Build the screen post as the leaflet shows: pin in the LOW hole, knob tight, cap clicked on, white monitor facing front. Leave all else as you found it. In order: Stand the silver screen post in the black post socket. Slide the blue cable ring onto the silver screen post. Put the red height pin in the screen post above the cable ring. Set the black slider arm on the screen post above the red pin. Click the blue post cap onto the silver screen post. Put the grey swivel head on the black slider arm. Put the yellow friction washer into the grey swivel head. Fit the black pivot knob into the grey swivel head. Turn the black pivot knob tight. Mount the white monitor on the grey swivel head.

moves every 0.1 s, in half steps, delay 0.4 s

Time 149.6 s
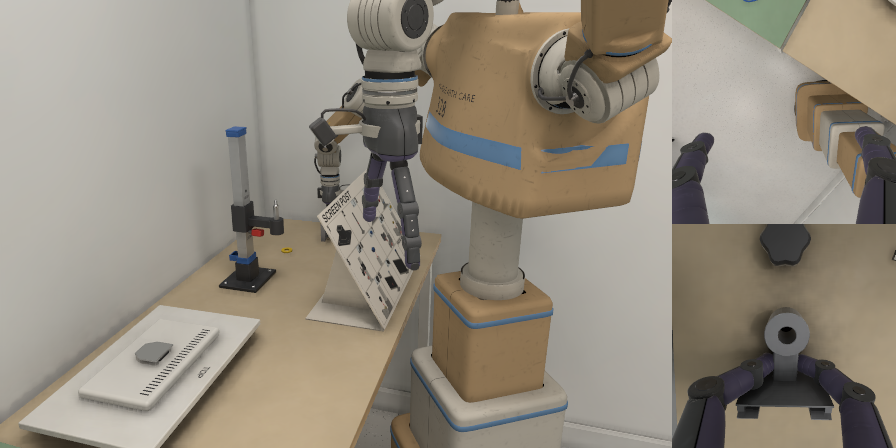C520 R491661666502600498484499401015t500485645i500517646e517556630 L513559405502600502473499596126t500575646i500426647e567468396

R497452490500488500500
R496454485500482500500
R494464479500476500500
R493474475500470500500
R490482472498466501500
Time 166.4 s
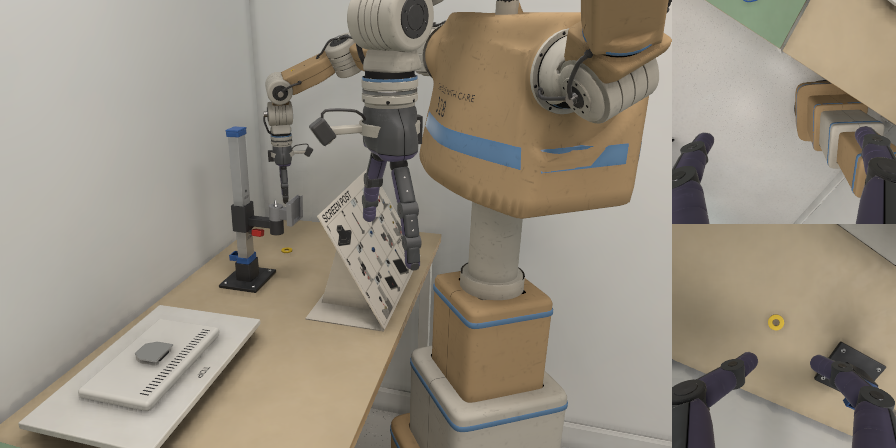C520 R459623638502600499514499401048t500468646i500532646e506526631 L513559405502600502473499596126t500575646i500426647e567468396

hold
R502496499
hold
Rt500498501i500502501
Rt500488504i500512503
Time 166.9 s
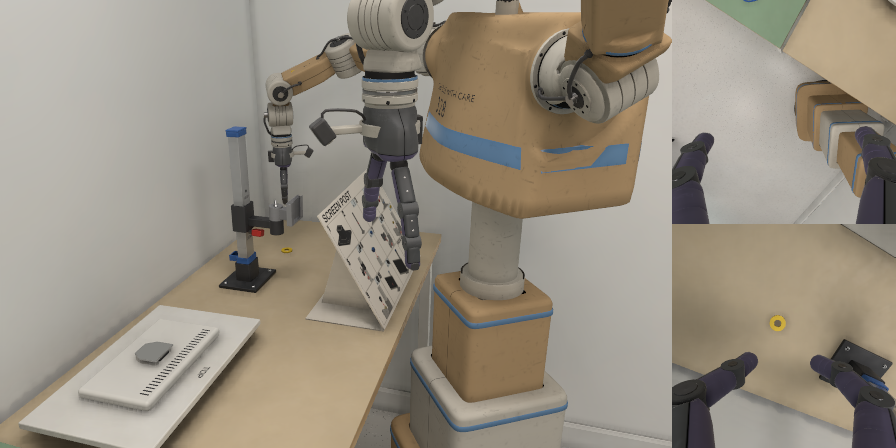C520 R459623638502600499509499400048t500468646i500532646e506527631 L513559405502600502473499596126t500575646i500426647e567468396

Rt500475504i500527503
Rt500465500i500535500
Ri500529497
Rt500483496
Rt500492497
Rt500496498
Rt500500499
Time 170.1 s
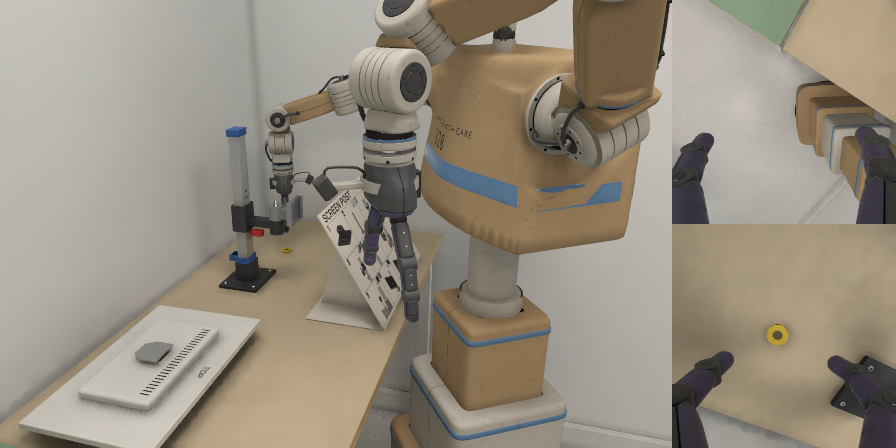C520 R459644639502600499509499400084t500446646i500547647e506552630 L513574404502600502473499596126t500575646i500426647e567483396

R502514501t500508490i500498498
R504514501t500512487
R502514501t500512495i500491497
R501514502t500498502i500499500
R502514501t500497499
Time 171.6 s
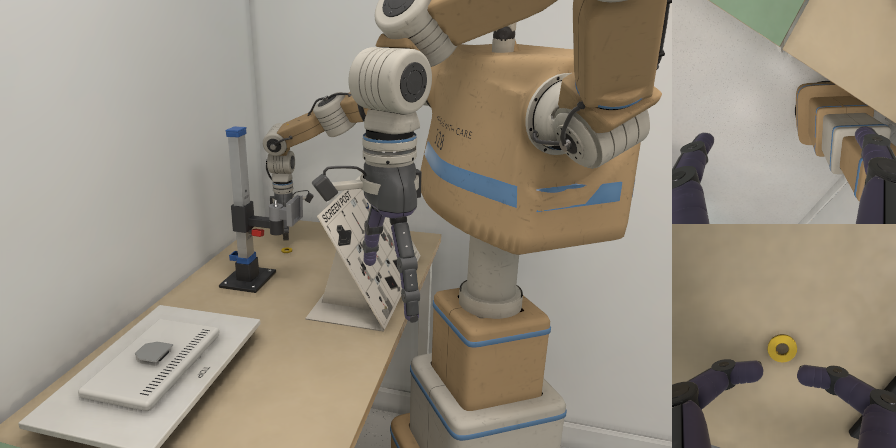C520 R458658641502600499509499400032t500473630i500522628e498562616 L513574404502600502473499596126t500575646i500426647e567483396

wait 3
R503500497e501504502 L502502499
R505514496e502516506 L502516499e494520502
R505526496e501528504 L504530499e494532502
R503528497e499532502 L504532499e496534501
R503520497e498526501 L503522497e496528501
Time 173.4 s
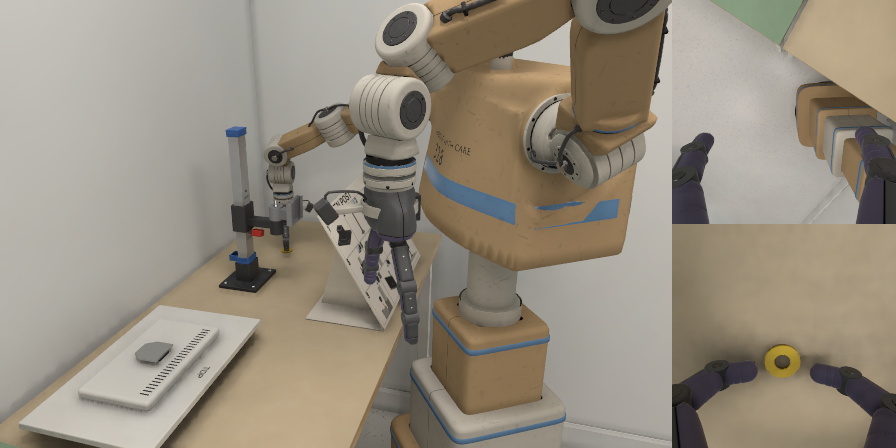C520 R458665641502600499509499400042t500470630i500529631e498569617 L513581405502600502473499596126t500575646i500426647e567490395

hold
R503498497
hold
hold
hold
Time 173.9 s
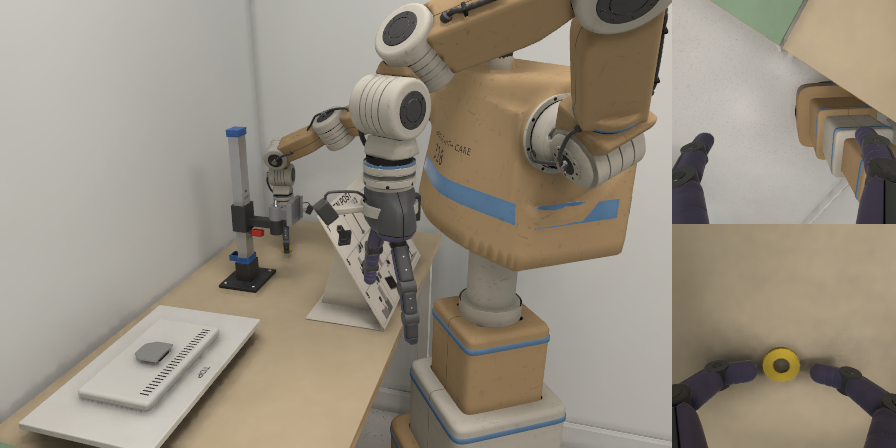C520 R458667641502600499509499400042t500470630i500529631e497571615 L513581405502600502473499596126t500575646i500426647e567490395

R505496496
R507500496
R508502498
hold
hold
hold
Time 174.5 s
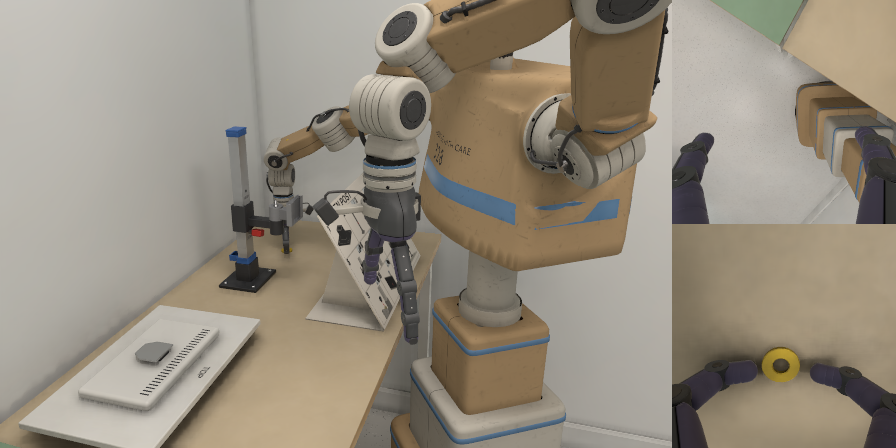C520 R458667641502600499510499400042t500470630i500529631e497571614 L513581405502600502473499596126t500575646i500426647e567490395

hold
R504498499
R502498499
R499498498
R501498498
hold
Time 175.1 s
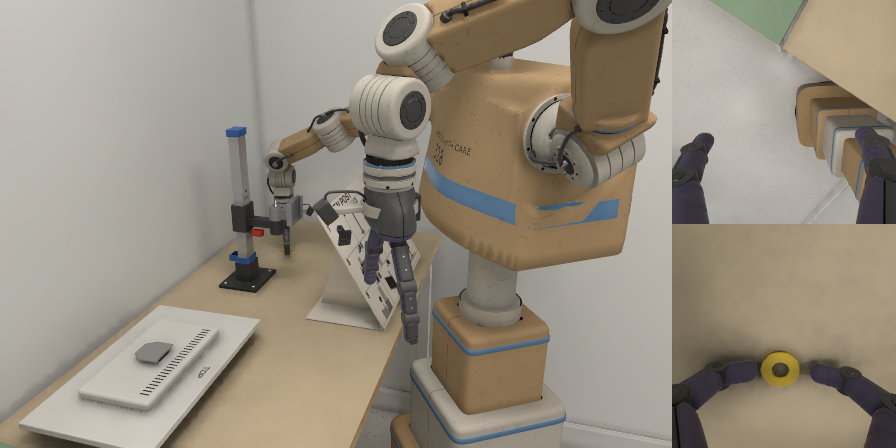C520 R458668641502600499510499400042t500470630i500529631e497571614 L513581405502600502473499596126t500575646i500426647e567490395

hold
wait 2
R505498496i500501501
hold
hold
Rt500500501i500502501
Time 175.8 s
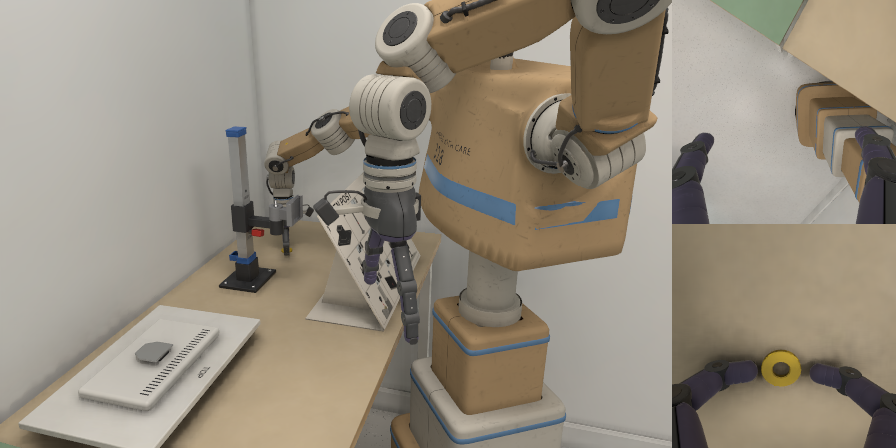C520 R458669641502600499510498400042t500470630i500529630e496573612 L513581405502600502473499596126t500575646i500426647e567490395

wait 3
R506498498i500502502
hold
Ri500502502
hold
R506500498i500503501
hold
Rt500499501
Rt500505500i500496501
hold
Rt500505500i500495500
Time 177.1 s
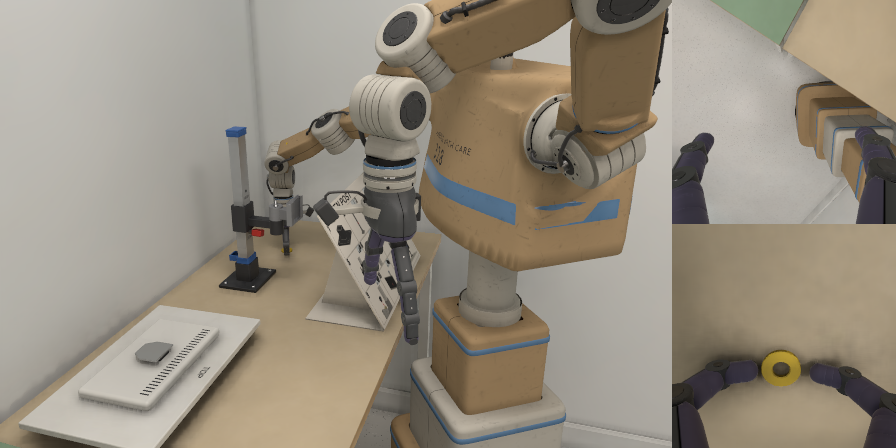C520 R458669641502600499510498400042t500470630i500529630e496572612 L513581404502600502473499596126t500575646i500426647e567490395

Rt500503500i500495500
Ri500495500
Rt500502500i500495500
Rt500497501i500496501
Rt500499500i500499500
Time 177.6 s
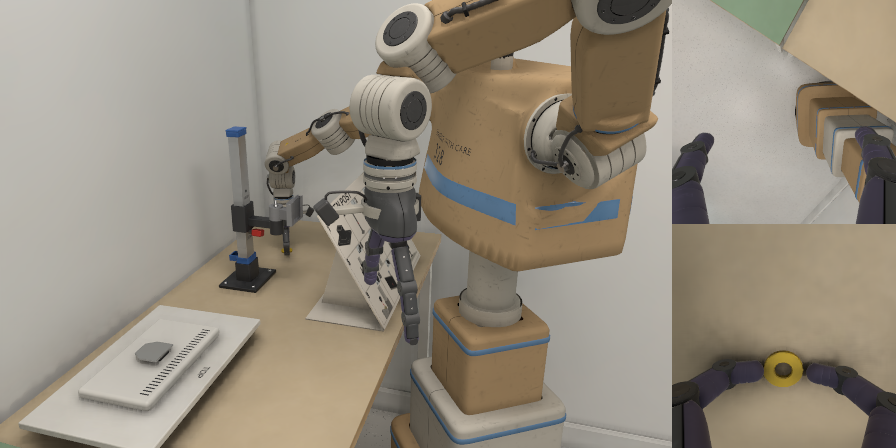C520 R458669641502600499510499400033t500476630i500526630e496573612 L513581404502600502473499596126t500575646i500426647e567490395

Rt500501499i500496498
Ri500497499
Rt500504499i500496499
hold
hold
R505490496t500503500i500496499
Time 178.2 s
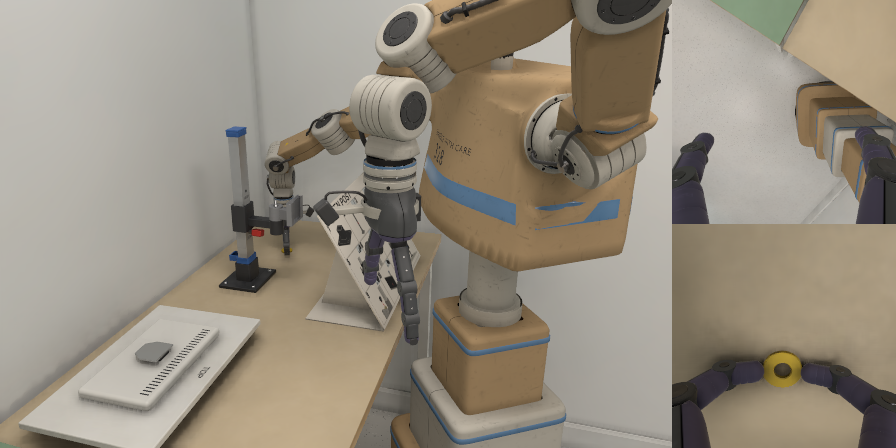C520 R458669641502600499510499400029t500476629i500521630e496573612 L513581404502600502473499596126t500575646i500426647e567490395

R503482497
R503478497e510478526
R505476496
R505476496
R504476499
R502476499
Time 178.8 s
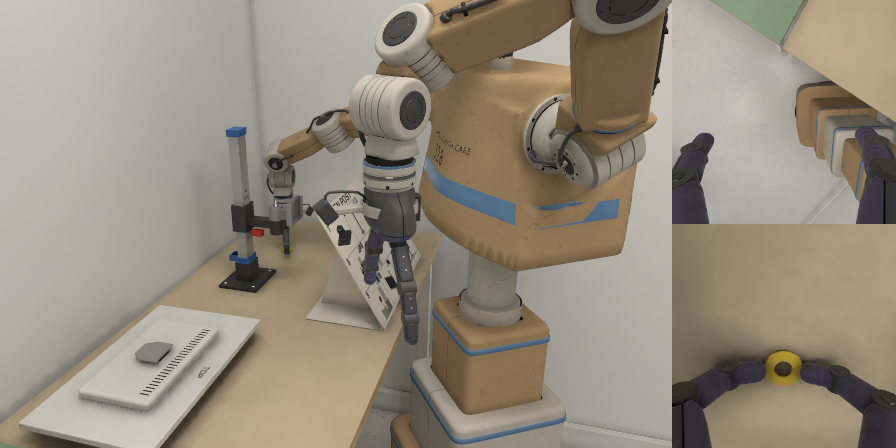C520 R458668641502600499510499400027t500477629i500521630e497571614 L513581405502600502473499596126t500575646i500426647e567490395

R503476497
R506478498
R506480498
R503486497
R503492497
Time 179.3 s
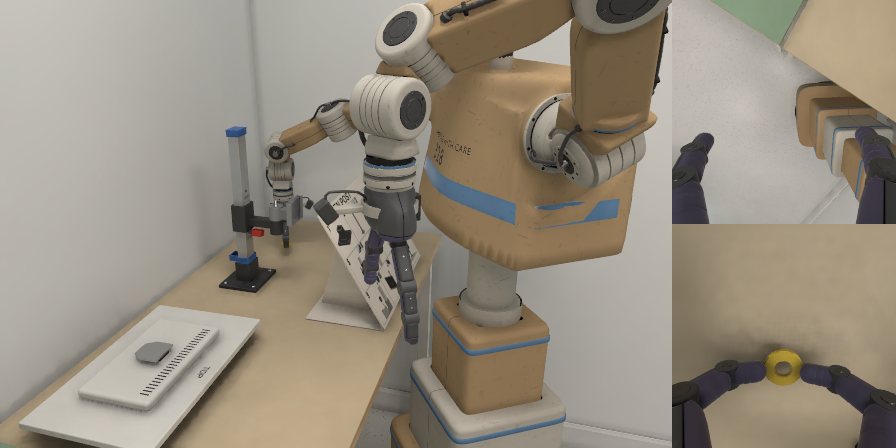C520 R457662641502600499510499400027t500477630i500521630e499566621 L513581405502600502473499596126t500575646i500426647e567490395

hold
hold
L502496499
R504488499e499496496 L504490499e495492504
R504474499e499484496 L504476499e496478501
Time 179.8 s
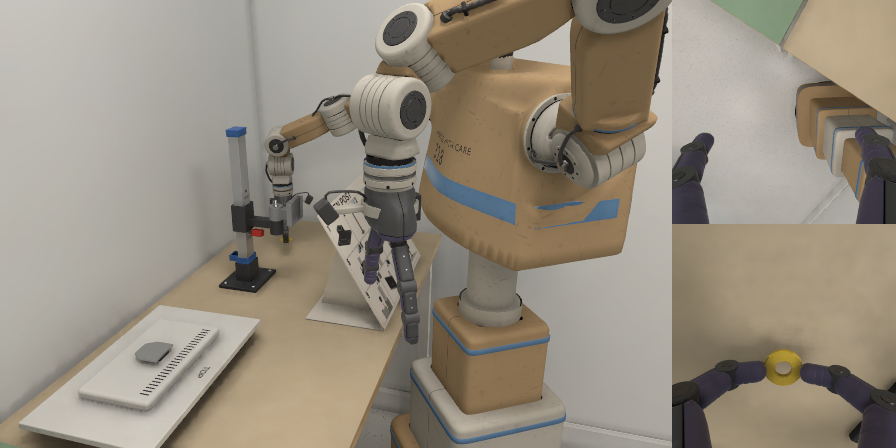C520 R458659641502600499510499400027t500477630i500521630e501563623 L513581405502600502473499596126t500575646i500426647e567490395

R506460498e498470494 L504462499e496466501
R505450496e499460498 L501452498e497458503
R503446497e500458500 L503450497e497458505
R503450497e499462496 L504454499e497460503
R503458497e496466493 L504458499e494462502
R503460497e496466493 L502460499e494462502
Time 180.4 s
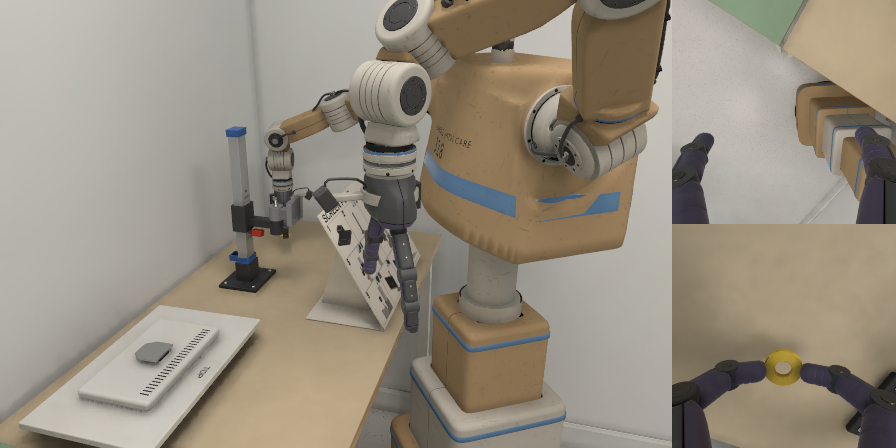C520 R458656641502600499510499400027t500477630i500521630e501559624 L513578405502600502473499596126t500575646i500426647e568486396

R504458499e496464495 L501460498e494462502
R506460498e496466493 L504464499e494464500
R503456497e496464493 L504460499e494462502
R503458497e496466493 L504460499e494462502
R504460499e495466491 L503462497e494462500
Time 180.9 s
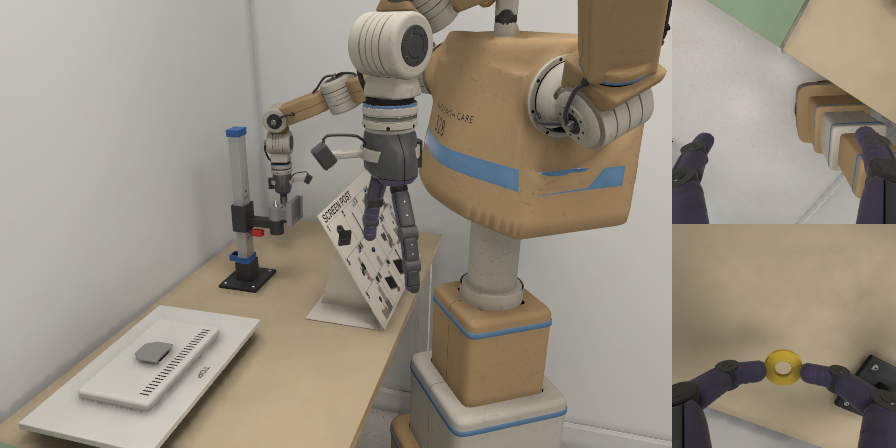C520 R458642641502600499510499400027t500477630i500521630e502549624 L513564405502600502473499596126t500575646i500426647e568475396

R506468498e491472484 L503472497e491466496
Re491486484 L504486499e491480496
R503494497
hold
hold
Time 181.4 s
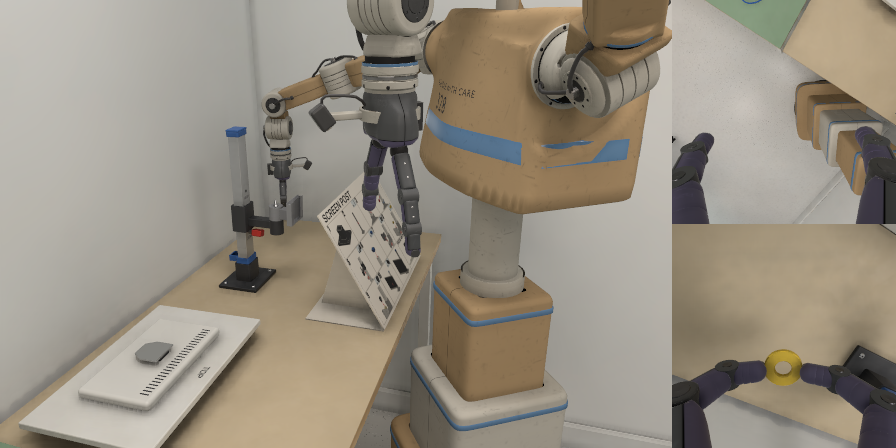C520 R458632641502600499510499400027t500477630i500521630e501539623 L513554405502600502473499596126t500575646i500426647e568464396

R506494498
hold
R505492494
R504490491500502500500
R506484486500504500500
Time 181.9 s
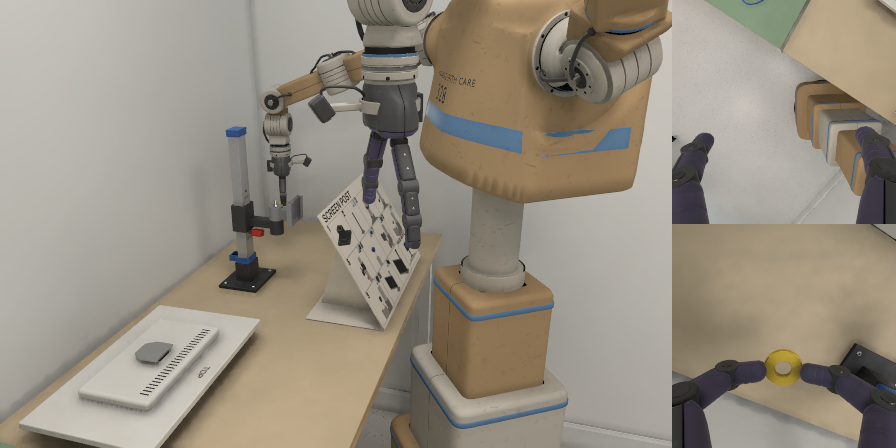C520 R458631641502600499510499400027t500477630i500521630e500537621 L513553405502600502473499596126t500575646i500426647e567462396

R507478479501504502500t500503498i500495499
R509472473501504502500
R511466466498506501500
R511460459498508499500
R511458457500508500500
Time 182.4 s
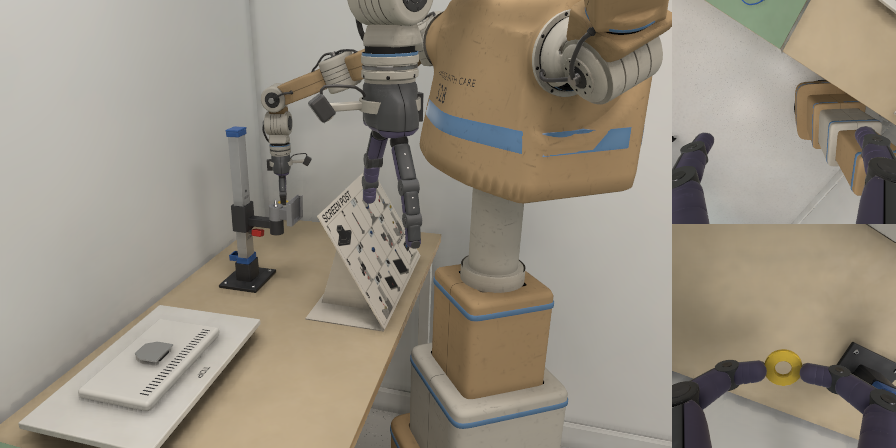C520 R458630640502600499509499400027t500477630i500521630e502536624 L513552405502600502473499596126t500575646i500426647e567462396

R510458455500508500500
R510456455498510501500
R510456454498510501500e497476505
R508458456499508498500e491472498
R508462454499508498500e486478494
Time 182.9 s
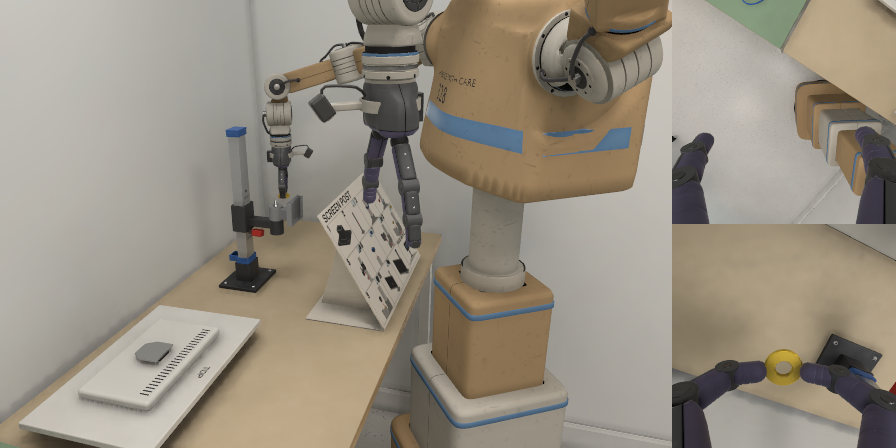C520 R459620630501600499502499400027t500478629i500521631e508531631 L513552405502600502473499596126t500575646i500426647e567462396

R508468454499508498500e490486493
R505474451500506500500e482486488
R502480448500506500500e479490483
R499486444498508499500e475494478
R498492442498508499500e474490476
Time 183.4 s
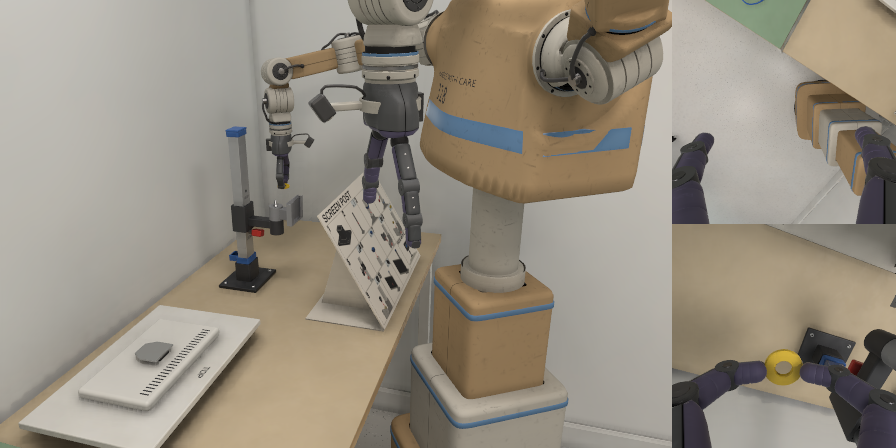C520 R461610618501600499494499400027t500478629i500521631e508525633 L513552405502600502473499596126t500575646i500426647e567462396

R497494440500506500500e471490473
R499492440500506500500e468488470
R499492444500506500500e473486470
R498492451498506501500e473486472
R500494458500506500500e473486472
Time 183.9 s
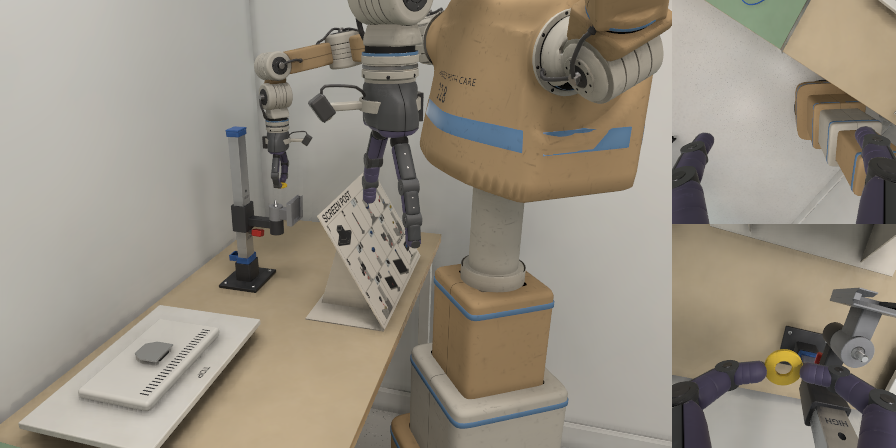C520 R460606606501600498487499401027t500478629i500521631e503522629 L513552405502600502473499596126t500575646i500426647e567461396

R500494465500504500500e476488474
R499494475e486492481
R500496485498502501500e490492488
hold
R504498499
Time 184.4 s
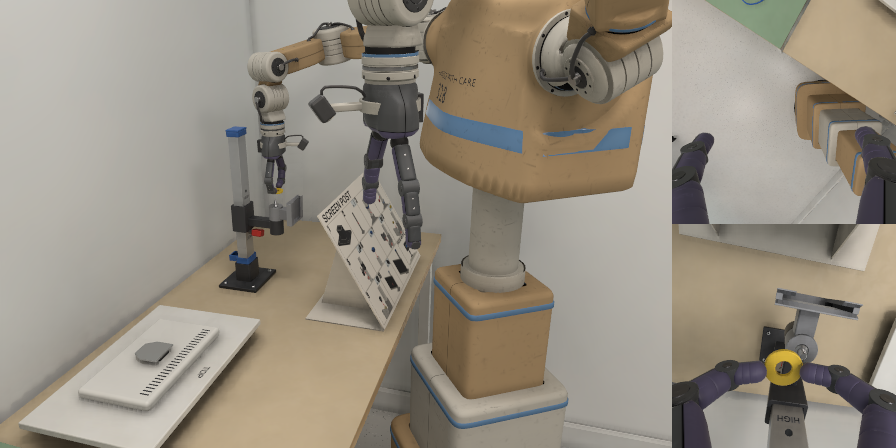C520 R459605590501600499481499402027t500478629i500521631e497519622 L513553404502600502473499596126t500575646i500426647e567462396

hold
Rt500503500i500494497
hold
hold
R502496499
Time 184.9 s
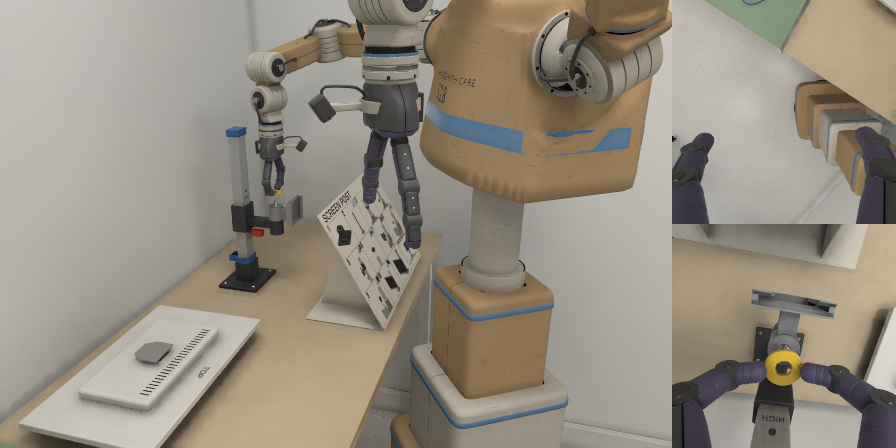C520 R459605586501600498479498402027t500478629i500521631e495517620 L513552404502600502473499596126t500575646i500426647e567461396

hold
R502496501
hold
R502498499
hold
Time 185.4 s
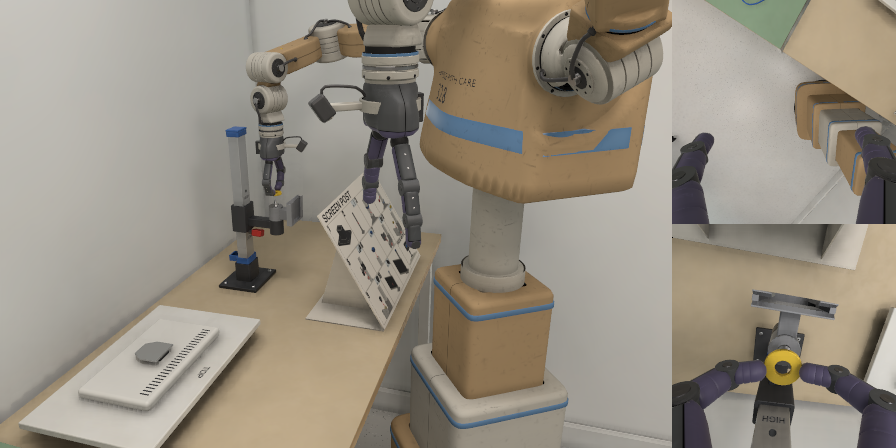C520 R459605586501600498479498402026t500477631i500520630e495517620 L513552404502600502473499596126t500575646i500426647e567461396

hold
hold
R504500499e492494494
R504502499e494492493
R503504497e496496493
R504506499
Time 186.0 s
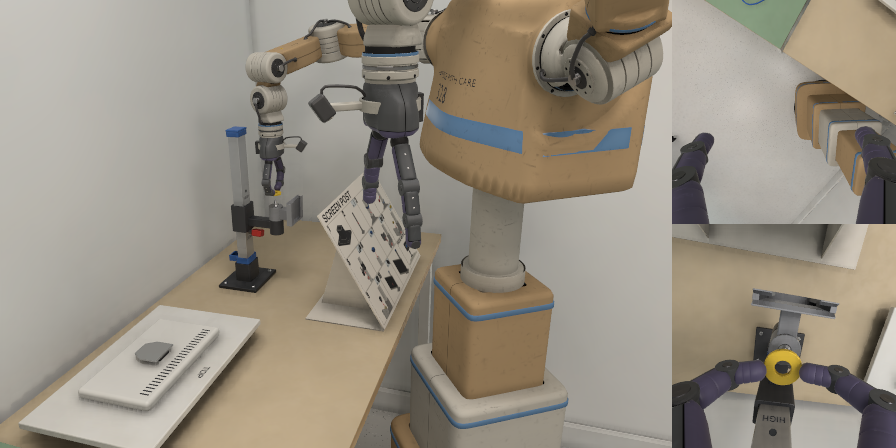C520 R458605586501600498479498402026t500477631i500520630e495517620 L513552404502600502473499596126t500575646i500426647e567461396

R504508499
R504508499
R504508499
R504510499
R502510499
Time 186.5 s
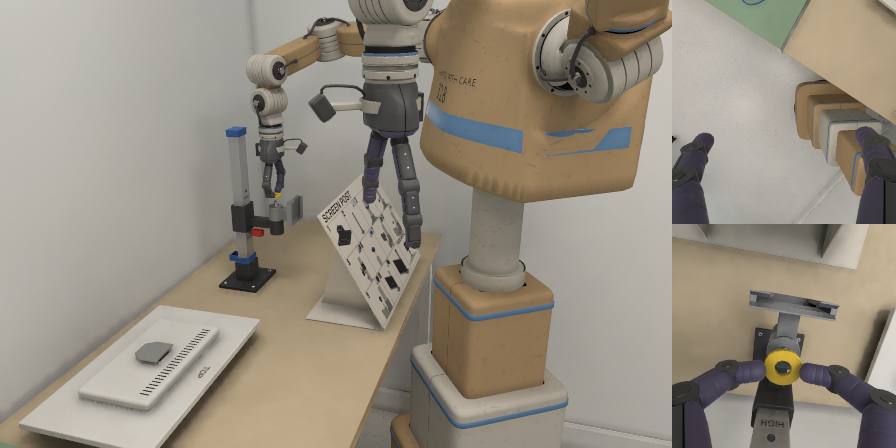C520 R459606586501600498479498402026t500477631i500520630e494516619 L513552404502600502473499596126t500575646i500426647e567461396

R502508499
R502506499
R502506499
R503504497
hold
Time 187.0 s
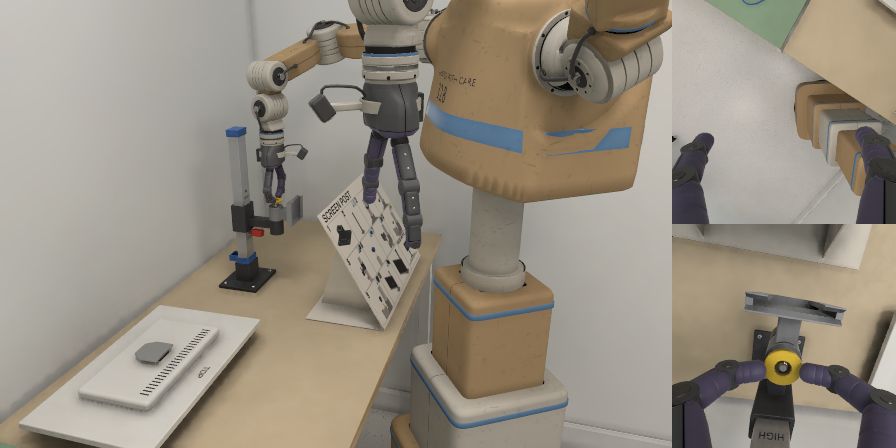C520 R459610586501600498479498402026t500477631i500520630e494518619 L513552404502600502473499596126t500575646i500426647e567461396

hold
hold
R502498501
hold
R502500499t500504498i500495499
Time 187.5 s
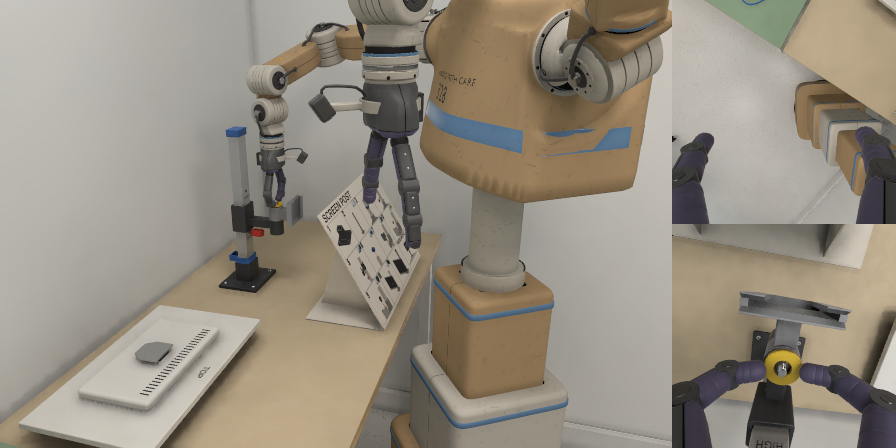C520 R459612585501600498479498402026t500477631i500520630e494519618 L513552404502600502473499596126t500575646i500426647e567461396

R502500499
R502500499
R502500499
R502502499
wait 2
Rt500502499i500496498
